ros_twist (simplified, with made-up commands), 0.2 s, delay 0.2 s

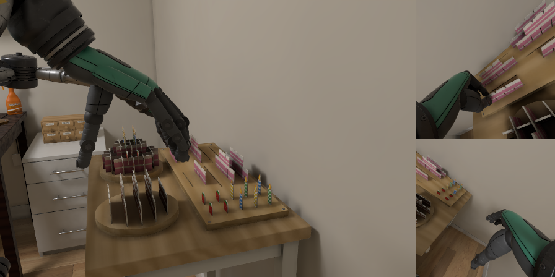R 432 -244 214, 0 0 -100, 100 0 0, 96, tips 15 -12 123, 21 106 124, 4 106 125, -13 107 122, -28 104 102. L 599 359 39, 9 11 -99, -99 -6 -10, 0, tips 15 -39 125, 17 -53 126, 7 -44 74, -10 -40 66, -21 -39 60. Base. Camera 399 -671 355, 29 92 -28, 95 -30 -1

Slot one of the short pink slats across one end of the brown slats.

right_twist: {linear: {x: 0.000, y: 0.000, z: 0.000}, angular: {x: 0.00, y: 0.00, z: 0.00}}
right_gripper: {position: 0.096}
right_thumb: {thumb_x: 0.000, thumb_y: 0.000, thumb_z: 0.000}
right_index: {index_x: 0.000, index_y: 0.000, index_z: 0.000}
right_middle: {middle_x: 0.000, middle_y: 0.000, middle_z: 0.000}
right_ring: {ring_x: 0.000, ring_y: 0.000, ring_z: 0.000}
right_little: {little_x: 0.000, little_y: 0.000, little_z: 0.000}
left_twist: {linear: {x: -0.004, y: 0.001, z: 0.040}, angular: {x: 0.00, y: 0.00, z: 0.00}}
left_gripper: {position: 0.000}
left_thumb: {thumb_x: 0.003, thumb_y: -0.008, thumb_z: -0.002}
left_index: {index_x: 0.002, index_y: 0.008, index_z: -0.003}
left_middle: {middle_x: 0.000, middle_y: 0.000, middle_z: -0.005}
left_ring: {ring_x: 0.000, ring_y: 0.002, ring_z: -0.005}
left_little: {little_x: 0.003, little_y: -0.005, little_z: -0.008}
cmd_vel: {linear: {x: 0.000, y: 0.000}, angular: {z: 0.00}}
